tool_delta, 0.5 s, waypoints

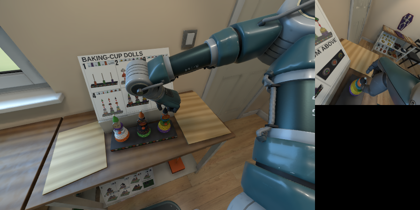R 38 324 330, -7 97 24, 97 1 22, 20, tips 15 22 125, 15 72 126, 6 44 74, -10 40 66, -22 39 59. Base. Head -14 43. Camera 1280, 0 69 73, 100 0 0

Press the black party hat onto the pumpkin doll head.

R479467444505483482508t500495500i499504500m500500500r500500500l500500500 B500500500
